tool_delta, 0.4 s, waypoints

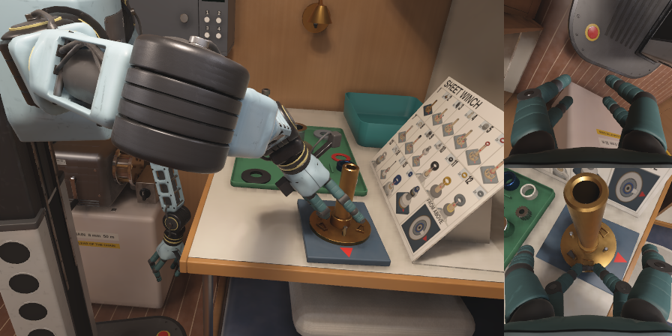R 166 392 606, 56 78 27, 42 1 -91, 112, tips 19 -80 124, 19 80 124, -19 15 133, -19 -15 134. L -240 896 923, -20 98 -1, -81 -18 -55, 46, tips 19 31 131, 19 -31 131, -19 -31 131, -19 31 131. Base. Camera 1358, 2 47 88, 100 -5 0

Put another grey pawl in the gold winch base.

R487501514499501501500t500500500i500500500m500491497r500509497 L500500500500500500501t500500500i500500501m500500501r500500501
